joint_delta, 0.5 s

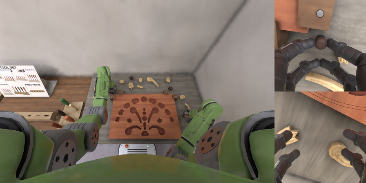R joints 42 -30 36 101 130 136 61, 283 -375 85, 0 1 -100, 90 44 0, 80, tips 18 -52 147, 18 44 147, -18 44 147, -18 -44 147. L joints 4 20 10 63 143 113 56, 564 228 38, 1 0 -100, -12 99 0, 15, tips 18 16 146, 18 -15 146, -18 -6 143, -18 5 143. Torso joints 828. Base. Head 0 60. Camera 99 0 838, 49 0 -87, 0 -100 0

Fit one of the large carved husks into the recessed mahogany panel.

R644541398534535448919476t500514500i500491500m500491500r500509500 L427409572604419640500486t500483493i500525488m500514493r500486492 B500500500
